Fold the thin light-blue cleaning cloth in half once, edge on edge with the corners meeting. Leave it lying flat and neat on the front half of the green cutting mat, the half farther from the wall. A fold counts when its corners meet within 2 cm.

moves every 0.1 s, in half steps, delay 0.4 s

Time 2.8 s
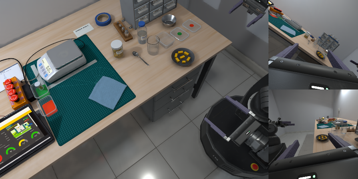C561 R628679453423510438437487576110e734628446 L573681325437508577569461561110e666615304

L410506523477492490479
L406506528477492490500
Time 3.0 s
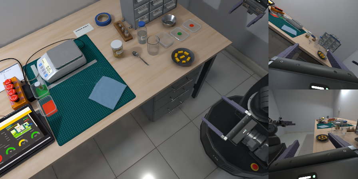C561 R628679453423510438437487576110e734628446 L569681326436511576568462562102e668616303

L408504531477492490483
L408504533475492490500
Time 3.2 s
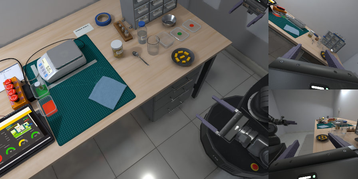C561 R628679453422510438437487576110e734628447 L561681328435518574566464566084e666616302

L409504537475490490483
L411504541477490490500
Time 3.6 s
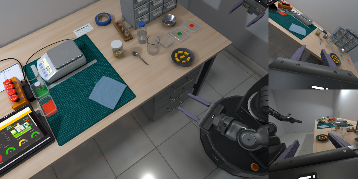C561 R628679453422510438437487576110e734628447 L541682335435536567560472574055e656611302

L417506547475492492500
L420508551477492490500
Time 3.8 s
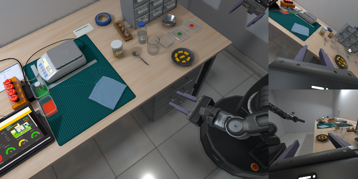C561 R628679453422510438437487576110e734628446 L528683340434546559556477580041e646608305

L420510553477490490500
L428514548477492492500
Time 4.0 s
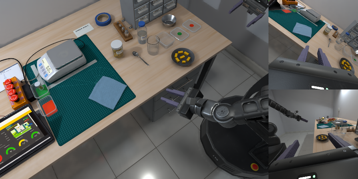C561 R628679453422510438437487577110e734628446 L521683344434552555554481582034e642607306

L439516539481494493500
L452516528486494495500
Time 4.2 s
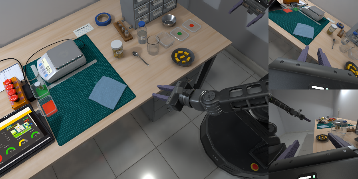C561 R628679453422510438437487577110e734628446 L510685351436561546550488585034e629605313

L465518519490494497500
R502498498 L481512510494496498500
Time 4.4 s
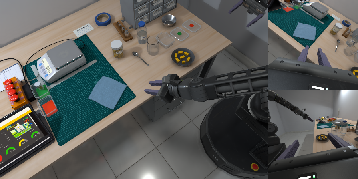C561 R628679453422510438437487577110e734628446 L504686356437566541548492587034e625605316

hold
L500498500
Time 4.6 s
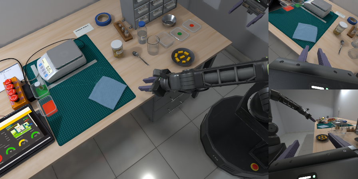C561 R628679453422510438437487577110e734628446 L496688360438571534546498589034e615606320

hold
hold
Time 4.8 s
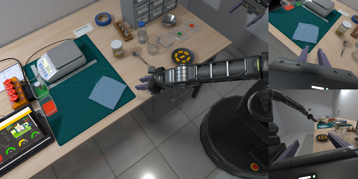C561 R628679453422510438437487576110e734628446 L494690362438572532545499589034e612607320

L490504505
L475512516498498498500
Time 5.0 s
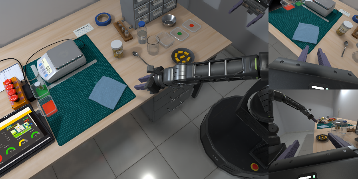C561 R628679453423510438437487576110e734628446 L494690362438572531544500590034e611607320

L468516521
L471514518500498498500
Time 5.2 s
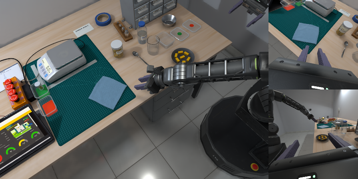C561 R628679453423510438437487576110e734628446 L494690362438572531544500590034e611607320

L475510516500498498500
L477510514
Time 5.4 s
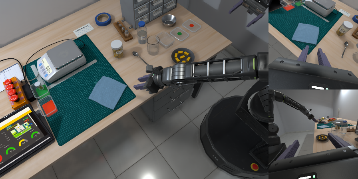C561 R628679453423510438437487576110e734628446 L492691363438572531544500590034e610608320

L477512514500498500500e473512516
L475512516500498498500e474510526
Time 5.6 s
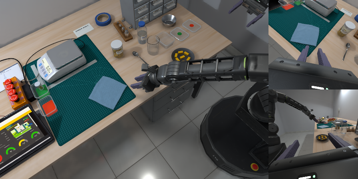C561 R628679453422510438437487576110e734628446 L488693365439573530544500590034e605610320

L462518529498498498500e459518541
L443532537498496496500e442532557
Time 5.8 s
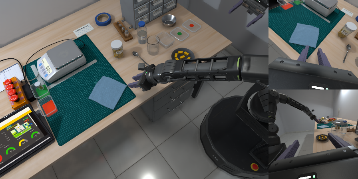C561 R628679453422510438437487576110e734628446 L485694367439574529543500590034e601611320

L433540543498494496500e435544565
L433544543498494496500e437552565
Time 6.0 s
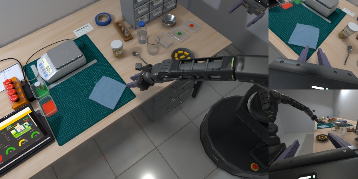C561 R628679453422510438437487576110e734628446 L483696369439574529543500591034e598613321

L441544539498496498500e445554559
L450542532498496498500
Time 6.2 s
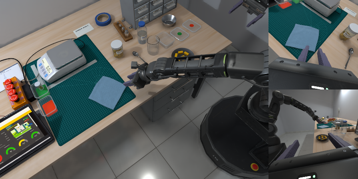C561 R628679453422510438437487576110e734628446 L478699372440575528542500591034e594615326

L464536521500496498500
L475532512500496498500e476536532
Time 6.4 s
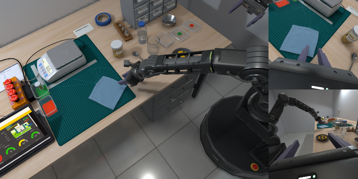C561 R628679453422510438437487577110e734628446 L468705379442577525539500592034e583622336

L486524505e488522527
L494514504e493514517
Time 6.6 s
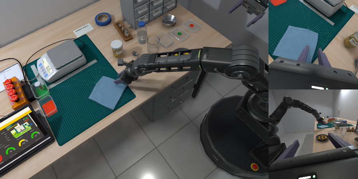C561 R628679453422510438437487577110e734628446 L464708382442578524539500592034e581625340

L498506500
hold
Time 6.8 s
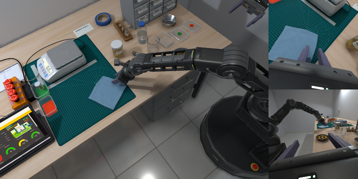C561 R628679453422510438437487576110e734628446 L459713384443579523537500593034e575633345

hold
hold
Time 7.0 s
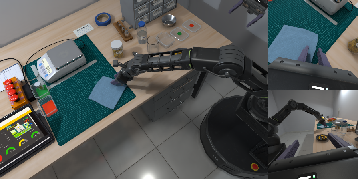C561 R628679453423510438437487576110e734628446 L459715385443579522537500593034e575634347

hold
hold
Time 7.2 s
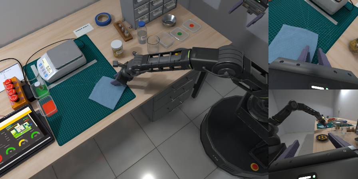C561 R628679453423510438437487576110e734628446 L458716385443579522537500593034e575634347

L502496498
hold
L504496498
hold
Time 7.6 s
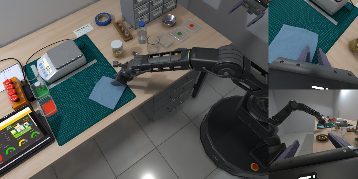C561 R628679453423510438437487576110e734628446 L458716385443579522537500593034e575634347

hold
hold
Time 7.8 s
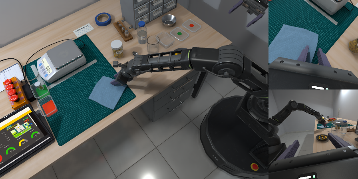C561 R628679453423510438437487576110e734628446 L458716385443579522537500593034e575634347

L500500500
L500504500
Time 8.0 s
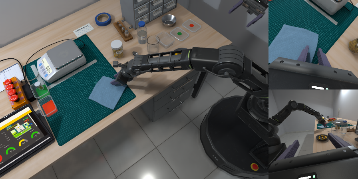C561 R628679453423510438437487576110e734628446 L459716385443579522537500593034e575634347

L502506500
L502506498
L502506498
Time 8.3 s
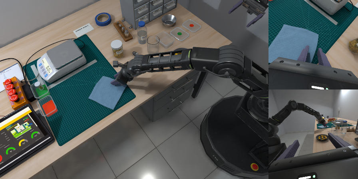C561 R628679453423510438437487576110e734628446 L459715384443579522537500593034e575634347

L502506500
hold
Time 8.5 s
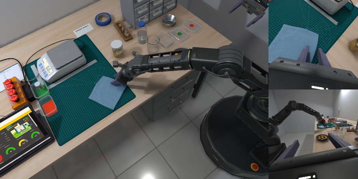C561 R628679453423510438437487576110e734628446 L458716385443579522537500593034e575634347

L502506498500500500485
L502506496
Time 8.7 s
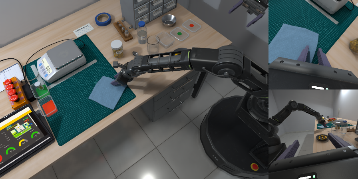C561 R628679453423510438437487576110e734628446 L459717385443579522537500593033e574634347

L500506494500500498466
hold
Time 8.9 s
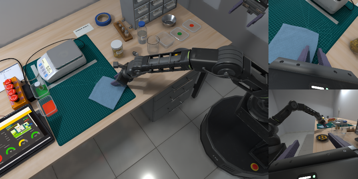C561 R628679453423510438437487576110e734628446 L459717385442579522537500593034e574635347

L504506504
hold
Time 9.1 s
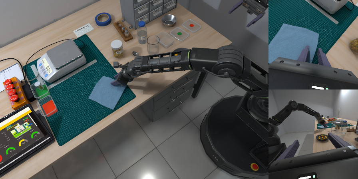C561 R628679453423510438437487576110e734628446 L459717385442578522537500593033e574634347

L504508506
hold
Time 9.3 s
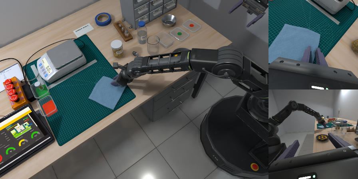C561 R628679453423510437437487576110e734628446 L458717383442579522536501593016e574635347

hold
hold
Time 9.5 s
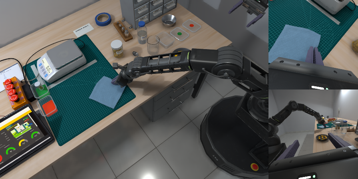C561 R628679453423510438437487576110e734628446 L458717383442578522536501593003e574635347

L504502504
L504492504
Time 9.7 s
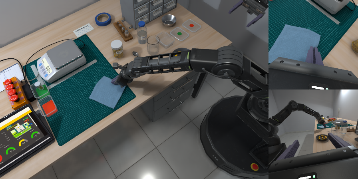C561 R628679453422510438437487576110e734628446 L458717383442578522536501593003e574635347

L502478498502500498500e502496504
L497464488502500498500e504494504
L490456477502502500500e502496498
L485456467
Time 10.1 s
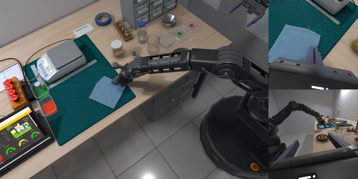C561 R628679453422510438437487576110e734628446 L458717383442579522536501593003e574635347

L482464455
L478474446500502500500
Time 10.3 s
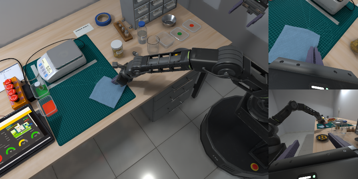C561 R628679453423510438437487576110e734628446 L458714383443579522536500593003e575634348

L475488442
L475502440502502500500
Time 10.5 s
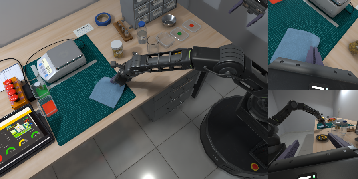C561 R628679453423510438437487576110e734628446 L456710380443579523537500593003e575634346

L478512446502502500500
L480520451
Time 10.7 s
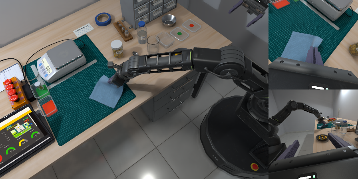C561 R628679453423510438437487576110e734628446 L454706375443579523537500593003e574634344

L485526463500502502500
L490528471
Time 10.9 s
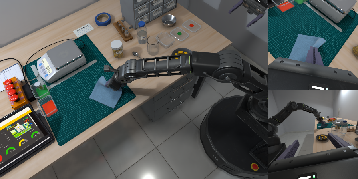C561 R628679453423510438437487576110e734628446 L451706368444579523538500593003e571637341

L495524482
L497518488
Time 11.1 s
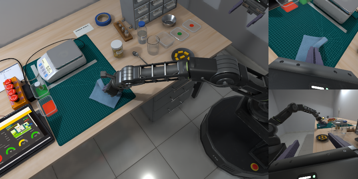C561 R628679453423510438437487576110e734628446 L449707363444579524538499592003e570639339

hold
L502500498
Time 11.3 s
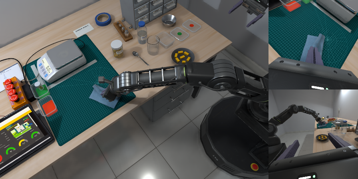C561 R628679453423510438437487576110e734628446 L447710359444579524539499592003e568641338

L502498500
L502498500
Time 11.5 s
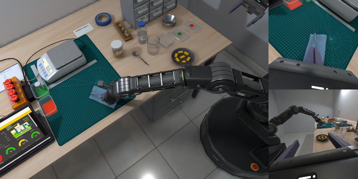C561 R628679453423510438437487576110e734628446 L446713357444579525539499592003e568643336

hold
L502496500500502500521
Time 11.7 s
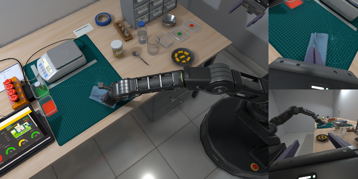C561 R628679453423510438437487576110e734628446 L446715356444579524539499592003e567644336

hold
hold
hold
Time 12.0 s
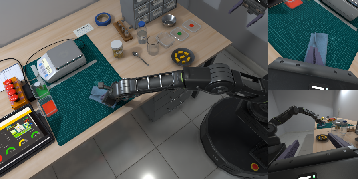C561 R628679453423510438437487576110e734628446 L446715356444579524539499592003e567644336

hold
hold
